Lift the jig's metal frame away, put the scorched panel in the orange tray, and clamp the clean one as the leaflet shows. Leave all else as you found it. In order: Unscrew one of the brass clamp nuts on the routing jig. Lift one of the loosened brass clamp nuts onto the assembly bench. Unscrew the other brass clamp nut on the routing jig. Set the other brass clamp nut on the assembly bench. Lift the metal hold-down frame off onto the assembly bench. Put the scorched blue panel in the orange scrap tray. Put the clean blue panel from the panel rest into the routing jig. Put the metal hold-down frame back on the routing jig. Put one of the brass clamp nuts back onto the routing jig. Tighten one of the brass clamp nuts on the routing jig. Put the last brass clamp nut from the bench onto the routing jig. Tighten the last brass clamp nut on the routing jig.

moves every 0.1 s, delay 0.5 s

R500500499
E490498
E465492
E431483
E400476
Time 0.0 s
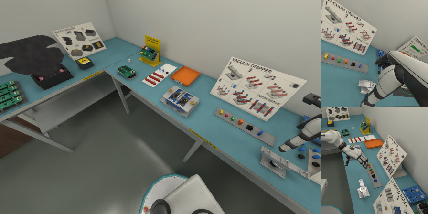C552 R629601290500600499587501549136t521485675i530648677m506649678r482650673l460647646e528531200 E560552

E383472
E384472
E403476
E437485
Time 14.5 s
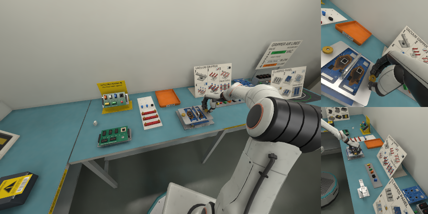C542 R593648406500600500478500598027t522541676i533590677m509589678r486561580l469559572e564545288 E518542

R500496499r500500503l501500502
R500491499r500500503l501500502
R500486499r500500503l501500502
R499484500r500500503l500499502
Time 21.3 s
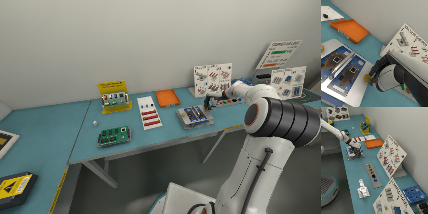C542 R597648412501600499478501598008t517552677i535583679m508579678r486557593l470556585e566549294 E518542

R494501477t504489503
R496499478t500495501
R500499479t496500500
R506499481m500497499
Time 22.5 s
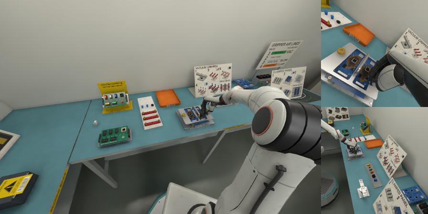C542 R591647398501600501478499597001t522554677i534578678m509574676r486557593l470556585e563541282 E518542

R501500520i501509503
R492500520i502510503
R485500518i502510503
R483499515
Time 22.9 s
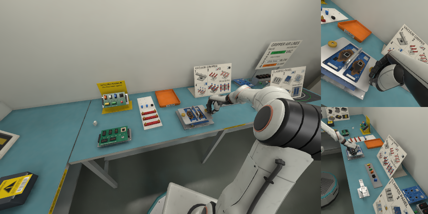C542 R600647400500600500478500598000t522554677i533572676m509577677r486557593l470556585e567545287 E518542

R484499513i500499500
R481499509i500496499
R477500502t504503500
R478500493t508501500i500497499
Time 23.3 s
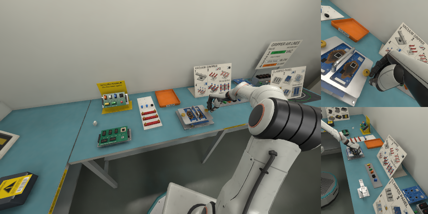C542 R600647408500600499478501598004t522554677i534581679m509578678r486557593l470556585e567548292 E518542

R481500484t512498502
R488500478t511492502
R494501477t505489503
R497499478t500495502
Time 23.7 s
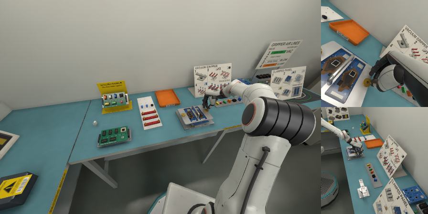C542 R594647413501600500478500598003t514555676i534580679m509578678r486557593l470556585e565548293 E518542

R499499478t496499501
R505499480t495501500
R513499484m500494497
R520500490
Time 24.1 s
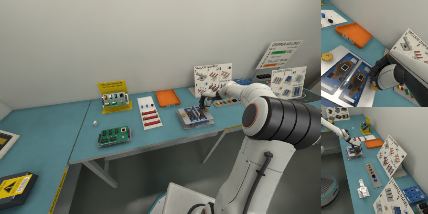C542 R587648407501600500478500598001t525556676i534579678m509579678r486557593l470556585e562544287 E518542

R527500497m498493497
R529501502m499500500
R524503505m499504502
R519501507m500505503
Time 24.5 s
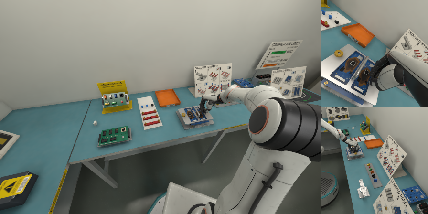C542 R587647399500600500478500598006t522554677i534579678m510583680r486557593l470556585e561541282 E518542

R517500512i500505502m500503502
R510501517i501507502
R501500521i501508502
R496499517i502509502
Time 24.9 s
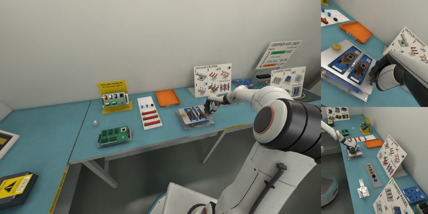C542 R596647398500600500478500598000t521554677i534575677m508574675r486557593l470556585e564543284 E518542

R495499508i502510503
R498499501
hold
Ri500499500
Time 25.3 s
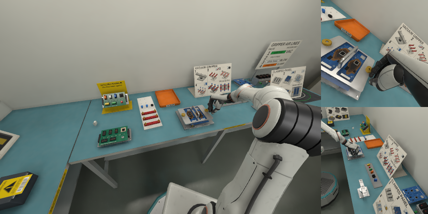C542 R602647404500600500478500598000t521554677i532573676m508578678r486557593l470556585e568547289 E518542

R496500503
R490500509i500498499
R486500513i500497499
R485499514
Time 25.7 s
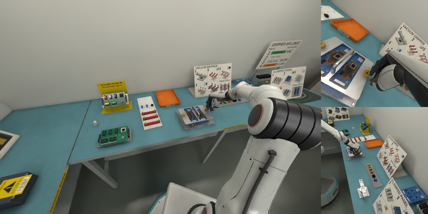C542 R601647407500600500478500598005t521554677i534583679m508578678r486557593l470556585e568547290 E518542

R482498510t502502499i499498500
R478500503t504502499
R479500493
R481500485t511498501
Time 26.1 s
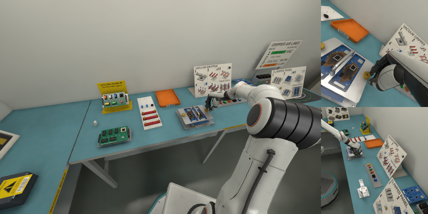C542 R599647410500600500478500598005t521553677i534581679m508578678r486557593l470556585e567549293 E518542

R487499479t509492503
R493501476t504490504
R496499477t500493503
R497499478t497499501
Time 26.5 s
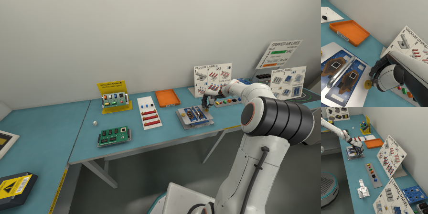C542 R592647413501600500478500598000t514560674i533579678m508578678r486557593l470556585e564548292 E518542

R503500480t496502499
R511500482m500496498
R518499488
R524499496m500495498
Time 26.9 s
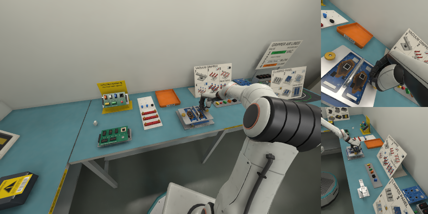C542 R586647405501600500479500598005t525553677i533579678m509580679r486557593l470556585e561543285 E518542

R530499502
R533501505
R524504507m500506503
R519502512m500506502
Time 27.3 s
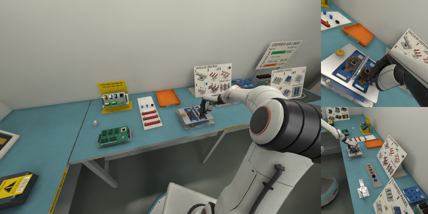C542 R587647398500600500478500598005t522554677i533579678m510582679r486557593l470556585e561541281 E518542

R513501517i502507502
R504501520i502508502m500501500
R495501519i503509502
R487500517i502508502
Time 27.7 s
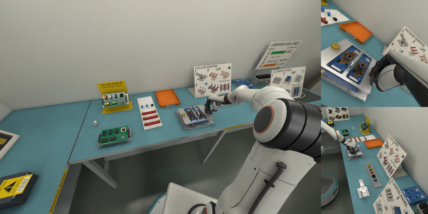C542 R597647398500600500478500598000t521554677i532574677m509575676r486557593l470556585e565543284 E518542

R483499515
R483499515
R482498512i499497500
R479499505t504500500
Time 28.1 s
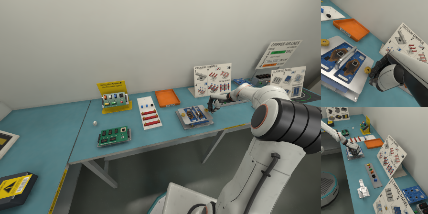C542 R602648406500600500478500598002t521554677i533577677m509579678r486557593l470556585e568548291 E518542

R478500495i499496499
R481500486t507495502
R487500481t504492503
R493500479t501492502
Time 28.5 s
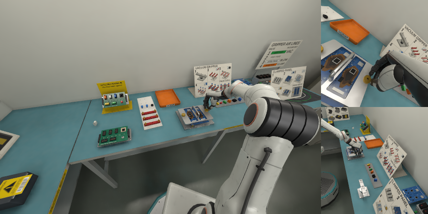C542 R596647413501600499478501598005t517554676i535583679m509579678r486557593l470556585e566549294 E518542

R496499478t499497500
R498499477t498501499
R502499479t497502500
R510499482
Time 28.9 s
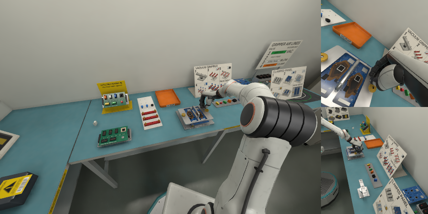C542 R587647410501600500478500598000t524558676i534578678m509579678r486557593l470556585e562545289 E518542

R517499488
R522499495
R526501501m499498500
R530502505
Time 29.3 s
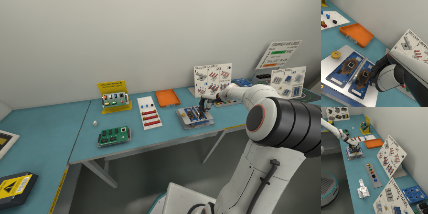C542 R586647401501600500479500598004t523553676i534578678m509580678r486557593l470556585e560541282 E518542

R523503507m500506504
R519502510
R517501515i501506502m500502501
R513501518i502508503
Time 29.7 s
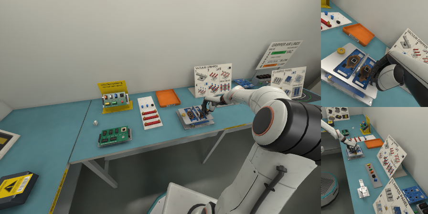C542 R592646397501600501478499597000t521554677i534578678m509573675r486557593l470556585e563541282 E518542

R508500515t500495500i501513503m500505500
Rt500490500i500513501m500510500
R498498500t500485499i500514499m500515499
R493499499t500483500i500515499m500517499
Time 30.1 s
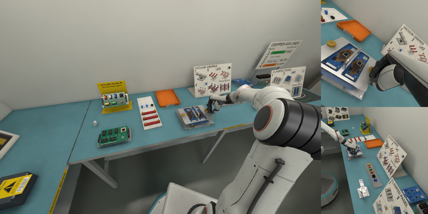C542 R601647401500600500478500598001t521554677i533573676m509579679r486557593l470556585e567545287 E518542

R487499500t500487500
R481498499
R480498498
R483498499
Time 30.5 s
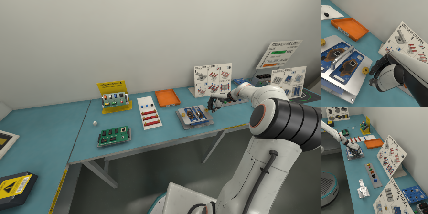C542 R604647405500600499478501598018t521548677i534588679m509586679r486557593l470556585e568547290 E518542

R489500500
R495499500
hold
hold
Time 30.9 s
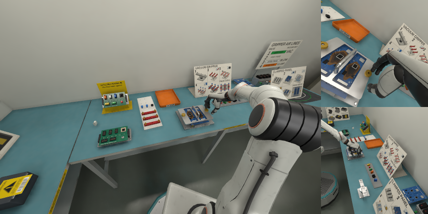C542 R597647405500600500478500598046t521533677i534601678m509600678r486557593l470556585e565545288 E518542

Rt501506500i500495500m500496500
hold
Rt500506500i500495500m500496500
Rt500505500i500495500m500496500
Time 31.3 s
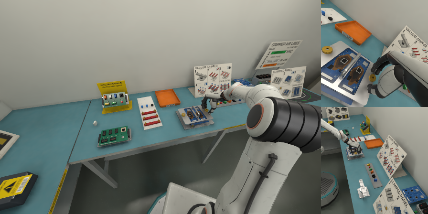C542 R594647406501600500478500598047t521532677i534601678m509601678r486557593l470556585e564545288 E518542

Rt500504500i500495500m500496500
Rt500504500i500495500m500496500
Rt500504500i500495500m500496500
Rt500504500i500495500m500496500
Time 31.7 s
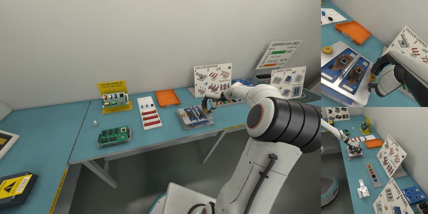C542 R594647406500600500478500598037t522538677i534596678m509597678r486557593l470556585e564545288 E518542

Rt499500500i500495500m500496500
Rt500499500i500500499m500496501
Rm500496500
Rm500495500
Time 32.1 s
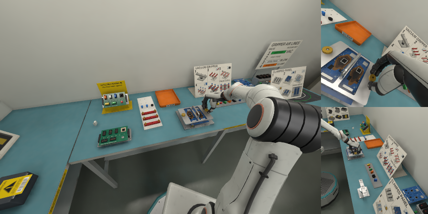C542 R594647406500600500478500598027t522543677i534590678m509592678r486557593l470556585e564545288 E518542

Rt501506499i499498500m500498499
Rt501513497i499494499m500496498r500500497l500500497
Rt501515496i499493499m500495497r500500496l501501496
Rt500512497i499494499r500500496
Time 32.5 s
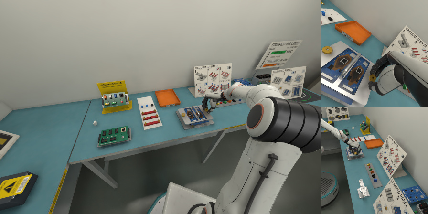C542 R594647406500600500478500598025t521542677i534589678m509587678r486557593l470556585e564545288 E518542

Rt501513496i499493498m500494497r500500496l501501496
R500499499500496500500t501515496i499492498m500493497r500500496
R500499499500488500500r500500496l501501497
R500497499500485500500t501516495i498492497m499493497r499501496l500501497
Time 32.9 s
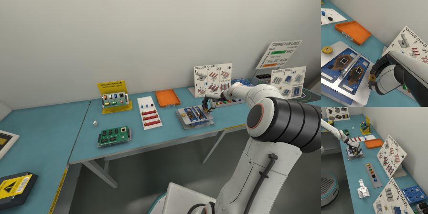C542 R594647406500600500478500598022t522544677i534588678m509586678r486557591l470556582e564545288 E518542

R500495499500488500500t501518495i498491497m499492497r499501496l500501497
R500490499500493501500t501520494i498490497m499491497r499501496l500501497
R500486499500497501500t502521493i498489496m500490496r500501497l500501497
R500486499l500501497
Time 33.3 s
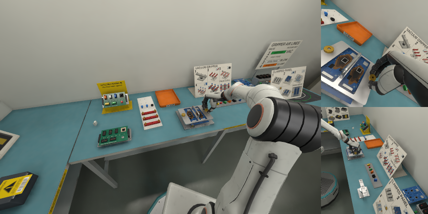C542 R594647406501600500470500596021t521545676i534588678m509586677r486557586l470557578e565546289 E518542

R500490499t501514496i498492497m500494497r500502498
R500495499
Rr499502499
Rr499502499
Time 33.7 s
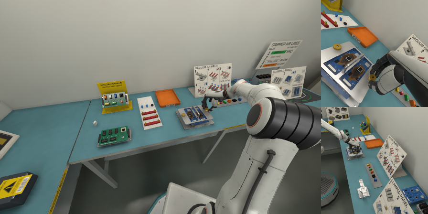C542 R594643406500600500459500591020t521546676i534588678m508586678r486558582l469559574e567547290 E518542

hold
hold
R511495501500507500500
R522493504500513500500
